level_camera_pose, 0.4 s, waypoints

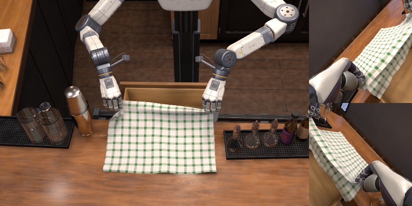R -246 1307 1006, 5 99 -16, 31 -16 -94, 0, tips 12 50 122, 23 50 125, 3 52 126, -13 47 122, -28 49 109. L 130 1307 973, -7 99 -15, 43 16 89, 0, tips 15 -42 124, 21 -49 125, 4 -51 126, -13 -46 121, -27 -49 109. Base. Camera 2453, -5 79 61, 100 7 0
R438827502505599484531484406000t500500500i500500500m500500500r500500500l500500500 L533827493493599485543516589000t500500500i500500500m500500500r500500500l500500500 B500500500

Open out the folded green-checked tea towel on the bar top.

R439838506503600495551495414000t505514493i497489495m501493496r500500499l500501500 L533837496498600495547505588000t503478490i499514494m501508496l500499500
